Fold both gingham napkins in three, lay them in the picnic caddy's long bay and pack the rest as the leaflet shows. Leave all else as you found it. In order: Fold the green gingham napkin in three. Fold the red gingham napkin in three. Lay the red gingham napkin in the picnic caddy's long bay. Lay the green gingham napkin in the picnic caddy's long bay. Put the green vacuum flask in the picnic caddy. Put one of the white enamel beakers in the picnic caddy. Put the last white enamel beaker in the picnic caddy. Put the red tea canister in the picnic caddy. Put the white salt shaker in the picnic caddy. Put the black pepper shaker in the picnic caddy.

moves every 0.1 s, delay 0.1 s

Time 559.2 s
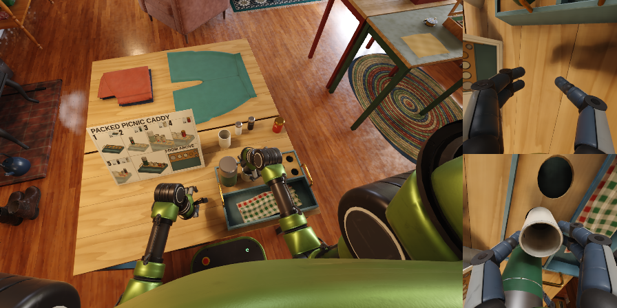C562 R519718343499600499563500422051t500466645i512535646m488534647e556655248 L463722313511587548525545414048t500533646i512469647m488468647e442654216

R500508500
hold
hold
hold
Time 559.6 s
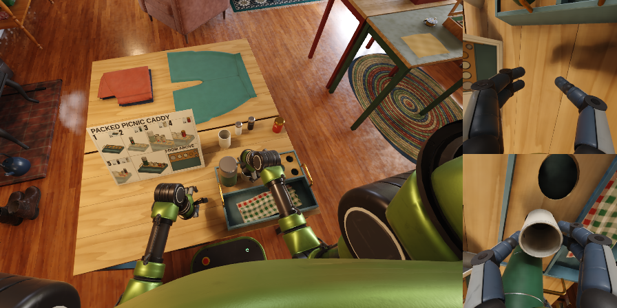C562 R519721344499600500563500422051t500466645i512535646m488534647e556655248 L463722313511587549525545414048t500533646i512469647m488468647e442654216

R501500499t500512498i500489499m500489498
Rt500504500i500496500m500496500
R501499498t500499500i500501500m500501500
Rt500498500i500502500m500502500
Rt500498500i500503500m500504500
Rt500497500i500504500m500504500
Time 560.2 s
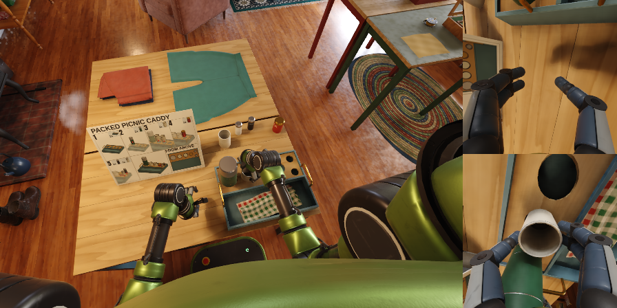C562 R520721343499600500563500422056t500463645i512537646m488535647e556655248 L463722313511587549525545414048t500533646i512469647m488468647e442654216

Rt500494500i500505500m500506500
Rt500495500
Ri500502500
R500498499m500501500
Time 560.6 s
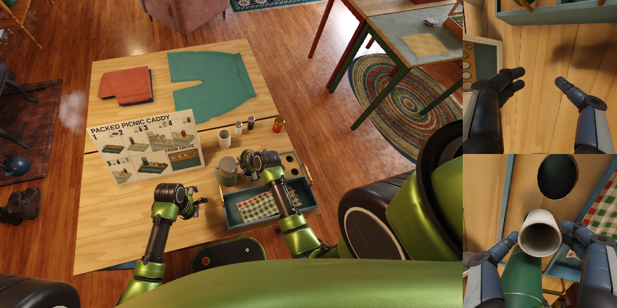C562 R520721343499600500563500422066t500458645i512541646m488541647e556655248 L463722313511587549525545414048t500533646i512469647m488468647e442654216

R500488499
R499477499
R496466504
R491462513
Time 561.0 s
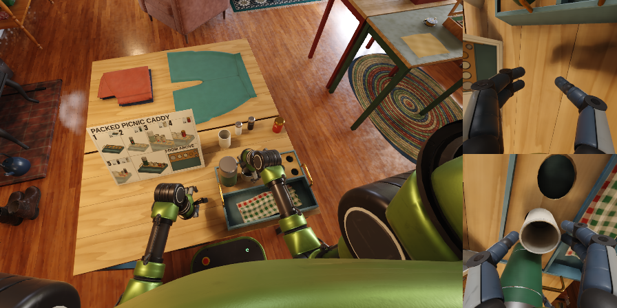C562 R519717343499600500563501422066t500458645i512541646m488541647e556655247 L463722313511587549525545414048t500533646i512469647m488468647e442654216

R482469533
R473479552
R467489564
R463494569500500499500
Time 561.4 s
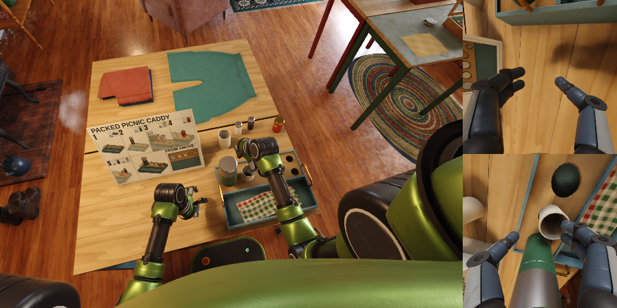C562 R513708355499600500563500422066t500458645i512541646m488541647e551656262 L463722314511587549525545414048t500533646i512469647m488468647e442654217

R462496570
R461496570
R463497568
R465499562
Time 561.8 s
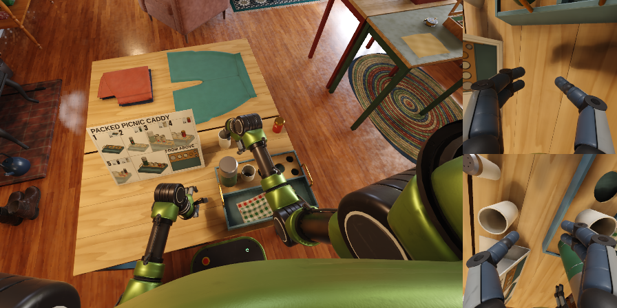C562 R501707377500600499563499422066t500458645i512541646m488541647e542652285 L463722313511587548525545414048t500533646i512469647m488468647e442654216

R474506547
R484513529
R492513513
hold
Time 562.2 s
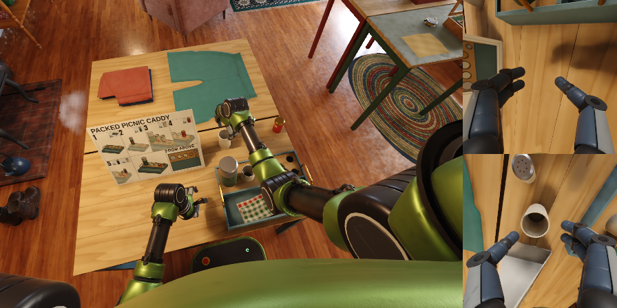C562 R494710391501600499563499422067t500458645i512541646m488541647e537646298 L463722313511587548525545414048t500533646i512469647m488468647e443654215

hold
hold
hold
hold
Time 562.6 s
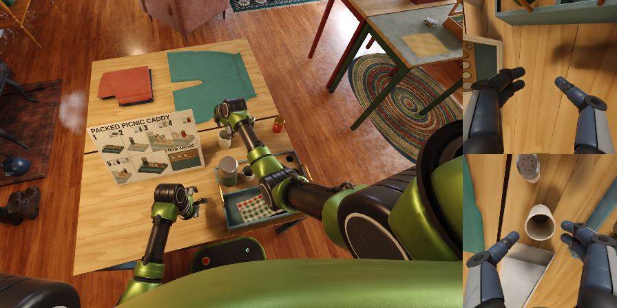C562 R493711392500600500563500422067t500458645i512541646m488541647e536646299 L463722313511587549525545414048t500533646i512469647m488468647e442654216

hold
hold
R501499499
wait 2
R501509498t500492500i500508500m500508500
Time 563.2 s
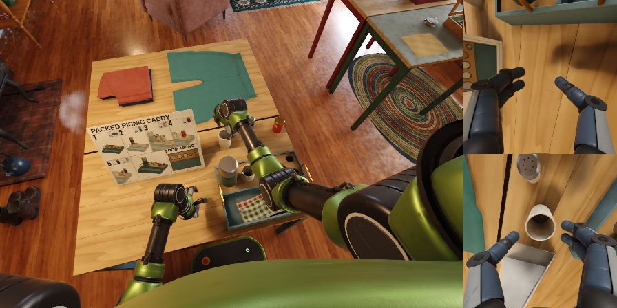C562 R493711392500600500563500422067t500458645i512541646m488541647e536646299 L463722313511587549525545414048t500533646i512469647m488468647e442654216

R502518497t500491500i500509500m500509500
R502524497m500507500
R502524497t500497500
R501522498
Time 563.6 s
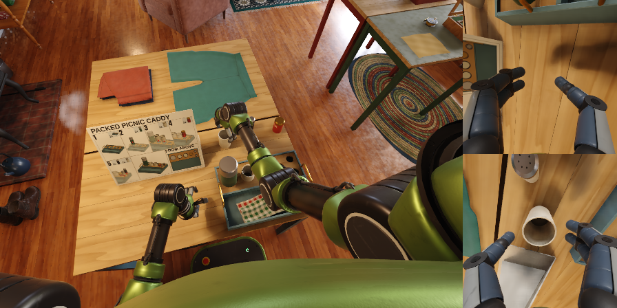C562 R493717392500600500563500422083t500449645i512549647m488549647e536646299 L463722313511587549525545414048t500533646i512469647m488468647e442654216

R501519498
R501513499
hold
hold
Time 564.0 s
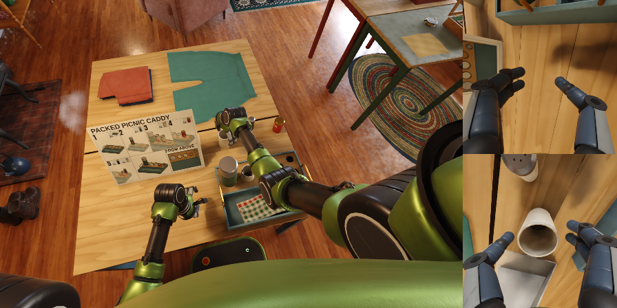C562 R494722392500600500563500422084t500449645i512550647m488550647e536645300 L463722313511587549525545414048t500533646i512469647m488468647e442654216

hold
hold
Rt500505500i500496500m500496500
Ri500495500
Rt500505500i500495500m500495500
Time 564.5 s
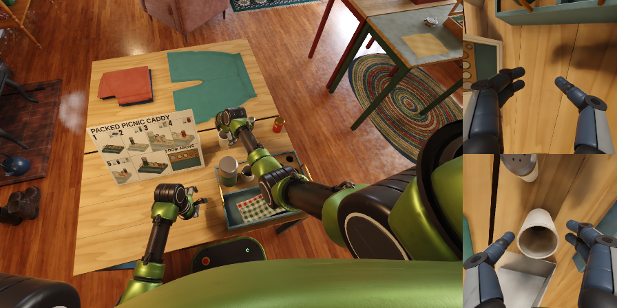C562 R494723392500600500563500422078t500452645i512547646m488547647e536646300 L463722313511587549525545414048t500533646i512469647m488468647e442654216

Rt500505500i500495500m500495500
Rt500505500i500495500m500495500
Rt500505500i500495500m500495500
Rt500505500i500495500m500495500
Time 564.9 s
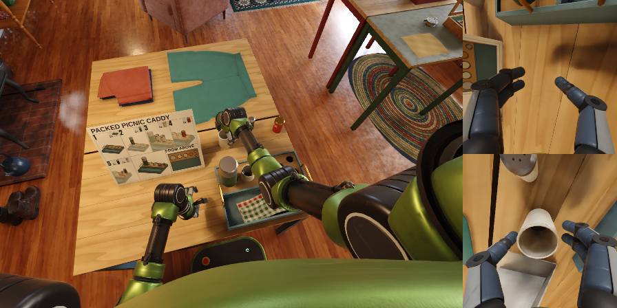C562 R494723392500600500563500422068t500457645i512542646m488542647e536646300 L463722313511587549525545414048t500533646i512469647m488468647e442654216

Rt500505500i500495500m500495500
Rt500505500i500495500m500495500
Rt500505500i500495500m500495500
Rt500505500i500495500m500495500
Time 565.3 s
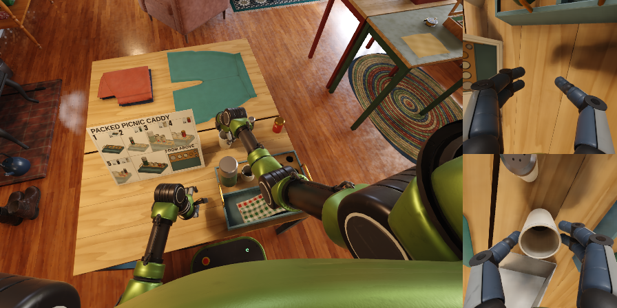C562 R494723392500600500563500422056t500463645i512536647m488536647e536646300 L463722313511587549525545414048t500533646i512469647m488468647e442654216

Rt500499500i500495500m500499500
Rt500499500i500495500
Rt500504499i500498499m500497499
R500499499t500513498i500495499m500492499
Rt500519496i500491498m500488498
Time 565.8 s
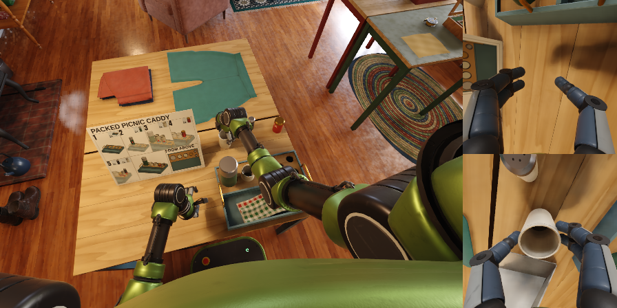C562 R494723392500600500563500422053t500464645i512533646m488535647e536646300 L463722313511587549525545414048t500533646i512469647m488468647e442654216

R500498500t500518496i500488498m500487498
R500493500i500487497m500485497
R500487500
R501475499
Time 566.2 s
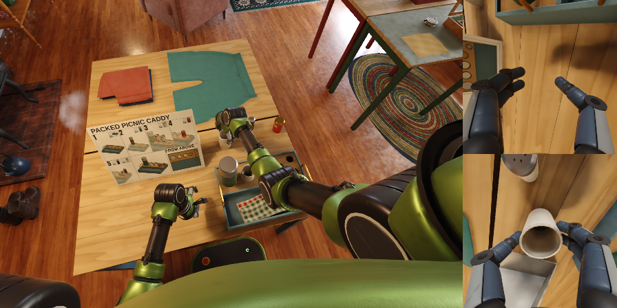C562 R494721392500600500563500422051t500466645i512533646m488535647e536646300 L463722313511587548525545414048t500533646i512469647m488468647e442654216

R501466499i500487498
R500462499
R500466499
R500476499
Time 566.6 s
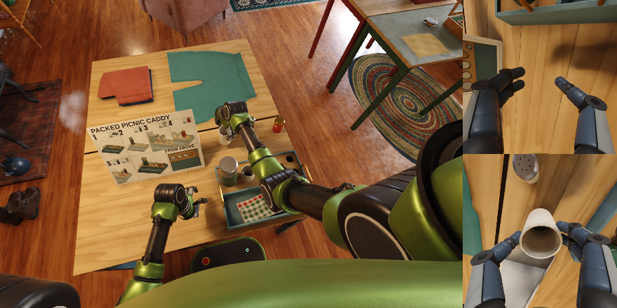C562 R494711392500600500563500422051t500466645i512533646m488535647e537647298 L463722313511587549525545414048t500533646i512469647m488468647e442654216

R500487499
hold
hold
hold
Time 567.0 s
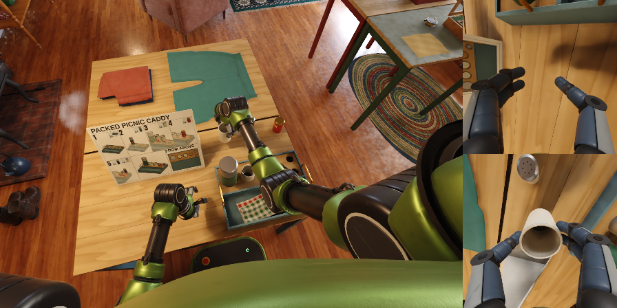C562 R494708392500600500563500422051t500466645i512533646m488535647e537647298 L463722313511587548525545414048t500533646i512469647m488468647e442654216

hold
R500487499
R503474496
R514465486500501500500
R528464474500502500500
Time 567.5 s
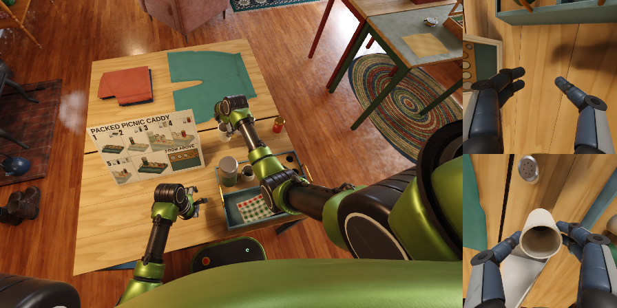C562 R494703391500600500563500422051t500466645i512533646m488535647e538647296 L463722313511587548525545414048t500533646i512469647m488468647e442654216

R542472460500503500500
R551483451500504500500
R556491446499505500500
R558495444499505500500
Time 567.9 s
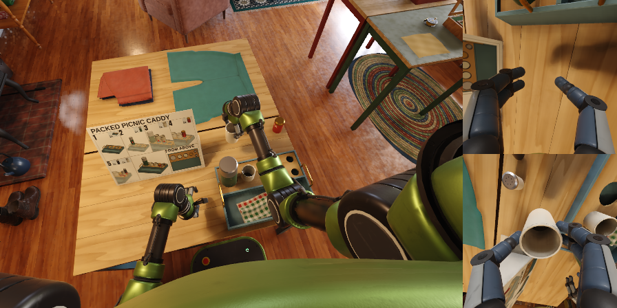C562 R507695379500600501560501420051t500466645i512533646m488535647e545653281 L463722313511587549525545414048t500533646i512469647m488468647e442654216

R559496444499505500500
R558496444499505499500
R556497445499504499500
R552501448499504499500
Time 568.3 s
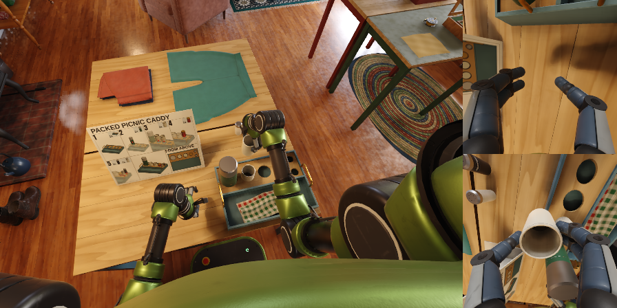C562 R525694362500600500555500417051t500466645i512533646m488535647e551656262 L463722313511587548525545414048t500533646i512469647m488468647e442654216

R543512457
R531523468500503500500
R519529480
R510530489
